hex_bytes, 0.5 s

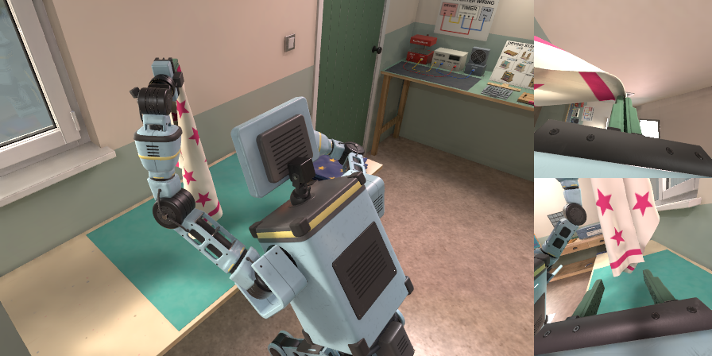R -86 829 1261, -74 17 -64, -65 0 76, 68. L -284 358 1091, 5 -14 99, -1 -99 -14, 2. Base. Camera 1091, -1 58 81, 100 2 0

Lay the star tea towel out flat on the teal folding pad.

7A177C89D8478027F354675E81F7487F457F7B9F5D800800800
